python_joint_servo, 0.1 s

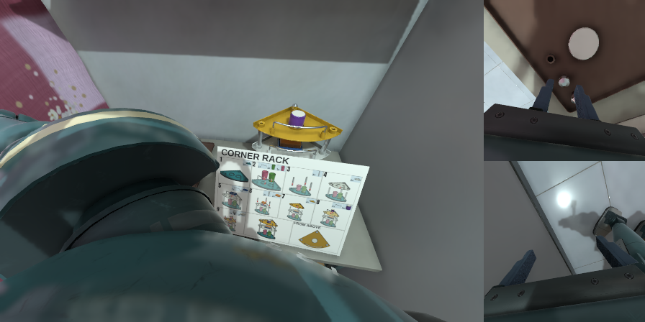R joints -13 24 -42 30 -125 8 -40, 32 -376 443, 1 -3 -100, -53 85 -3, 110. L joints 66 134 -125 126 -111 39 -95, 41 491 858, 0 -1 -100, 100 -2 0, 38. Torso joints 458. Base. Head 52 46. Camera 80 64 1387, 43 55 -72, 78 -62 0
right.servo_j([-0.230, 0.416, -0.736, 0.520, -2.185, 0.137, -0.691])
right.gripper.move(0.110)
left.servo_j([1.156, 2.336, -2.181, 2.203, -1.929, 0.675, -1.652])
left.gripper.move(0.038)
torso.move(0.458)
base.move(0.000, 0.000, 0.000)
head.move(0.901, 0.801)

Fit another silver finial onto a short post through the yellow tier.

right.servo_j([-0.216, 0.415, -0.770, 0.500, -2.129, 0.124, -0.720])
left.servo_j([1.152, 2.315, -2.200, 2.193, -1.951, 0.653, -1.625])
torso.move(0.460)
